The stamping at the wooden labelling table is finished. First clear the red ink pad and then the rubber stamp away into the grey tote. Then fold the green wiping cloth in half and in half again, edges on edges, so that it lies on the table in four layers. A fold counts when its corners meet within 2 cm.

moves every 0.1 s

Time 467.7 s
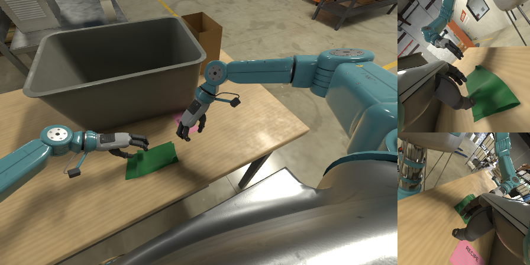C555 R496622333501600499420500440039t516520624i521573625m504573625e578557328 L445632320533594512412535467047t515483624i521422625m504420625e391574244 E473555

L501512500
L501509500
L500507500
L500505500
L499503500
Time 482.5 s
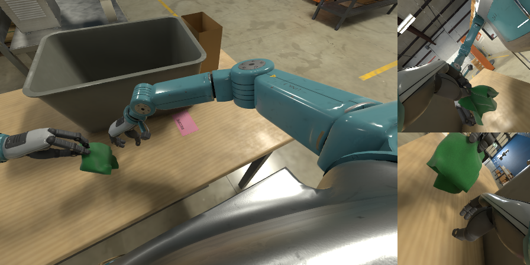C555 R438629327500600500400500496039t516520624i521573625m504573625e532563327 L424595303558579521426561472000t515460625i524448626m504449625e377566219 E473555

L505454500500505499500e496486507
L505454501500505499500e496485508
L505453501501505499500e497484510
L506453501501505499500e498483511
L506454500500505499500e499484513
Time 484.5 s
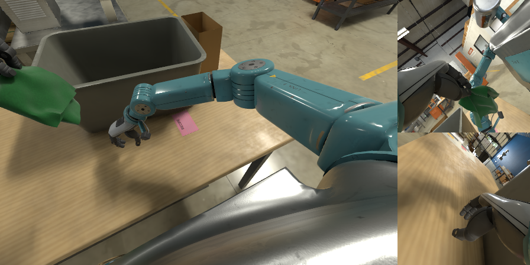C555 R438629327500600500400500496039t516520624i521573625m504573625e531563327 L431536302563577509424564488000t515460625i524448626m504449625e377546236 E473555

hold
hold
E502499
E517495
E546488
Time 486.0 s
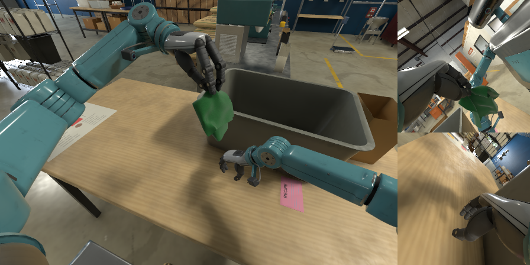C542 R531633339500600500431500572039t516520624i521573625m504573625e593568269 L507540328548577459441564549000t515460625i524448626m504449625e422551324 E522542

hold
hold
hold
R500496497503500502500t500497500i500504500m500504500
R501492494505500505500t500494500i500506500m500506500
R502487491508499508500
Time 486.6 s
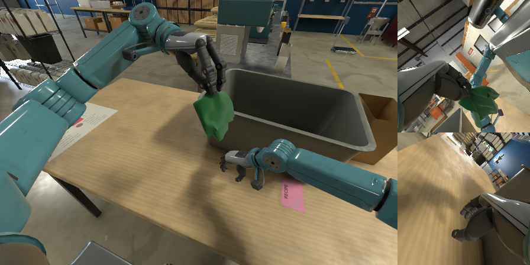C542 R531631337495600505431493572046t515516624i521578625m504578625e596568266 L508540328548577458441564550000t515460625i524448626m504449625e422551325 E522542

R502484489510499510500
R501481487512499512500e526504477
R501480485513499513500
R502478485513499514500
R502479485513499514500
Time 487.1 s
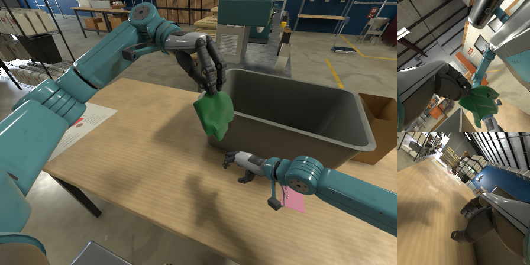C542 R531620331473593527435462566050t515514624i521579625m504579625e608571254 L508540328548577458441564550000t515460625i524448626m504449625e422551325 E522542

R501480485513499513500
R501480485513499513500
R501480486513499514500
R501482487513499514500
R500484488513499514500
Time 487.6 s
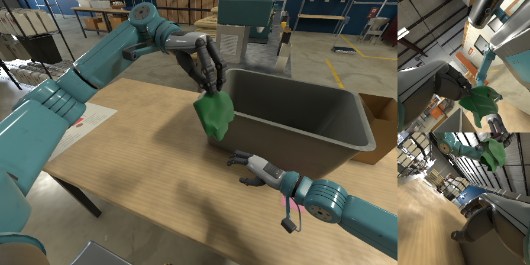C542 R531610325454577545445436554050t515514624i521579625m504579625e615578239 L508540328548577458441564550000t515460625i524448626m504449625e422551325 E522542

R500485489513499513500
R500486490513500513500
R499487491513500514500
R499489492513500514500
R498490493513499514500
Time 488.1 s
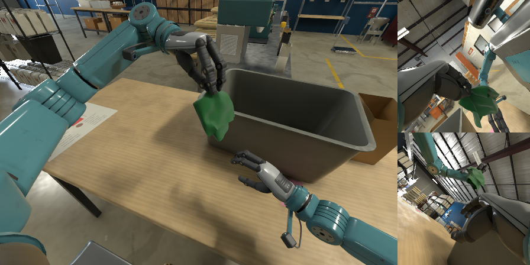C542 R530601320437547561466412533050t515514624i521579625m504579625e615583232 L508540328548577458441564550000t515460625i524448626m504449625e422551325 E522542

R498490493513499514500
R498490493513500514500
R497490493513500514500
R497489493513500514500
R498489494513500513500
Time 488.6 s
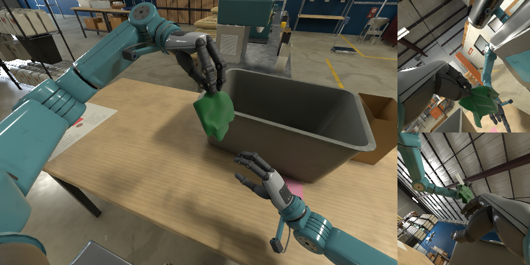C542 R528594316429515569490401510050t515514624i521579625m504579625e610590231 L508540328548577458441564550000t515460625i524448626m504449625e422550325 E522542

R498490494513500513500
R497490494513499514500
R497490494513499514500
R497490494513500514500
R497490494513500513500
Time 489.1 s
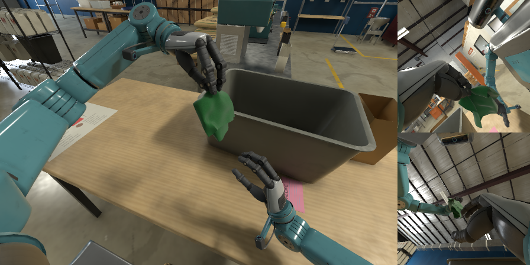C542 R527588313428483568512401489050t515514624i521579625m504579625e601597234 L508540328548577458441564550000t515460625i524448626m504449625e422550325 E522542

R497491495511500512500e481509510
R497492496509500510500e483506510
R497494497508500508500e486505508
R498496497506500506500
R499497498504500504500
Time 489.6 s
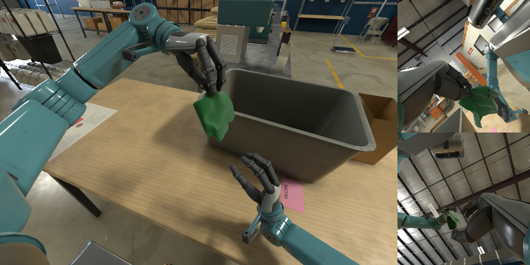C542 R526583311433460563529408472050t515514624i521579625m504579625e593601238 L508541328548577458441564550000t515460625i524448626m504449625e422551325 E522542

R499498499502500503500
R500499500
hold
hold
hold
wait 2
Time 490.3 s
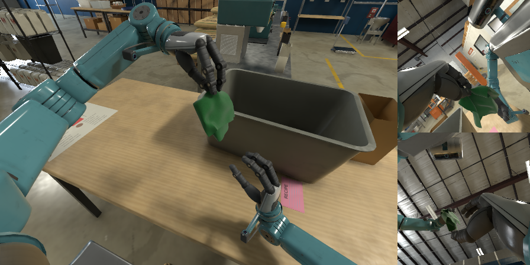C542 R526583311434458562531409471050t515514624i521579625m504579625e592601239 L508540328548577458441564550000t515460625i524448626m504449625e422551325 E522542

hold
R499495500502500502500t500506500i500496500m500496500
R498489500504500504500t500507500i500495500m500495500
R497484500506500506500i500495500m500495500
R497480500507500507500t500505500i500495500m500495500
R497477500507500508500t500504500i500495500m500495500
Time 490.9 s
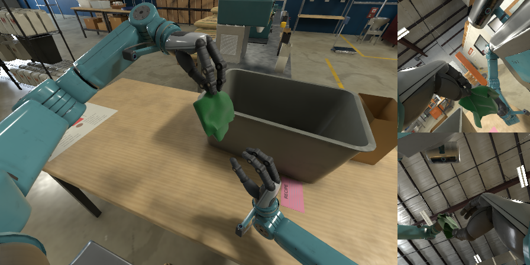C542 R525576310438448559538415464038t516521624i521574625m504574625e589602241 L508540328548577458441564550000t515460625i524448626m504449625e422551325 E522542

R497476501508500509500t500501500i500498500m500499500
R496476501509500509500t500511498i500493499m500496499
R495477502508500509500t500502500i500498500m500499500
R491481505508500508500t500510498i500493499m500495499
R487487509507500508500t499496500i500502500m500500501
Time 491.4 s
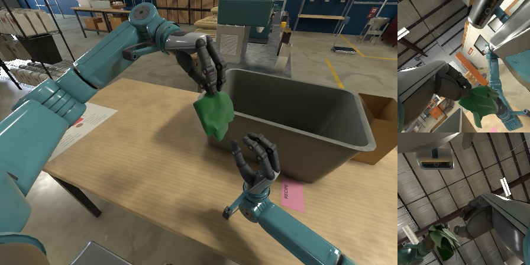C542 R524564311446432551549426454026t516528624i521568625m504569625e580602248 L508540328548577458441564550000t515460625i524448626m504449625e422551325 E522542

R487494511505500506500
R489499511503500503500t500494501m500502500
R491502508
R492503507
R493504506
